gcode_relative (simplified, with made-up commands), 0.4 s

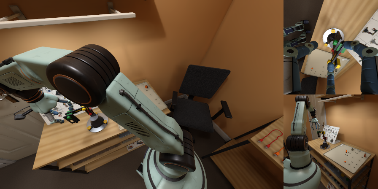R 512 241 1106, 0 -9 -100, 88 -46 4, 68, tips 0 -42 147, 36 21 146, -36 21 146. Base. Head -48 48. Camera 22 151 1553, 45 -50 -74, -74 -67 0

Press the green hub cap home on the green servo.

G91 G1 X34.5 Y-16.2 Z-16.9 A0.6 B-0.1 C-0.5 S67.6
